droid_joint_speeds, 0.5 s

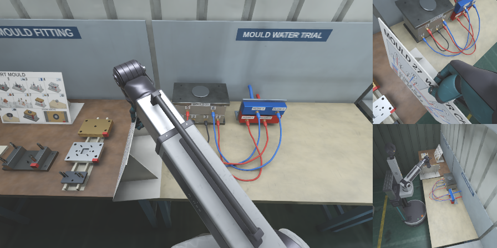R joints -39 109 92 -4 -104 113, 500 377 311, -6 59 -81, 27 -77 -58, 0, tips 17 41 122, 21 54 121, 4 51 122, -12 47 118, -27 51 106. Torso joints 695. Base. Camera 32 174 822, 66 1 -75, 2 -100 0

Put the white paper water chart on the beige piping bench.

[0.06, 0.07, -0.063, 0.11, -0.02, -0.72, 1.00, 0.000, 0.000, 0.000, 0.000, 0.000, 0.000, 0.000, 0.000, 0.000, 0.000, 0.000, 0.000, 0.000, 0.000, 0.000, 0.000, 0.000, 0.000, 0.000]
